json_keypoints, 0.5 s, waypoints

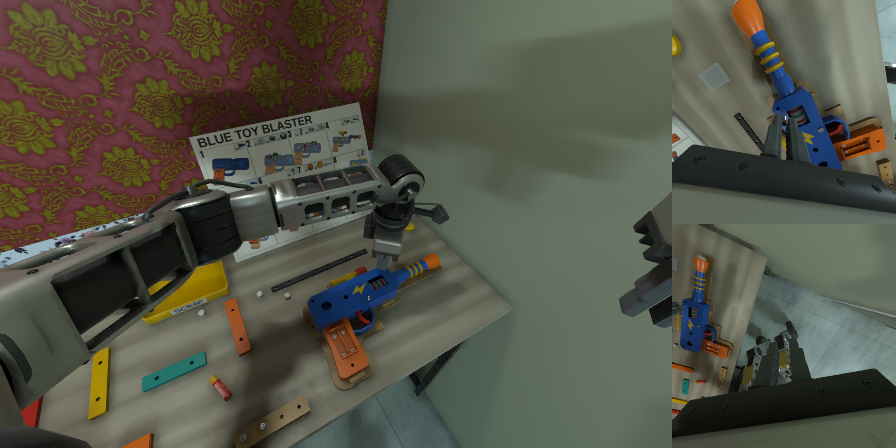R 322 -269 287, 0 0 -100, -26 -97 0, 15. L 484 -6 86, 0 0 -100, -100 2 0, 8. Base. Head 12 45. Camera 119 17 547, 69 15 -71, 21 -98 0
{"right": {"points": [321.7, -269.2, 407.1, 326.2, -252.2, 287.1, 317.0, -286.4, 287.1]}, "left": {"points": [483.6, -5.5, 205.6, 470.0, -5.2, 85.6, 497.7, -5.8, 85.6]}, "base": [0.0, 0.0, 0.000], "head": [0.211, 0.785]}

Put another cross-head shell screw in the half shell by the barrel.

{"right": {"points": [321.7, -269.0, 407.1, 326.3, -252.1, 287.1, 317.0, -286.2, 287.2]}, "left": {"points": [495.5, -9.0, 194.5, 482.8, -10.9, 74.5, 508.1, -7.8, 74.5]}}
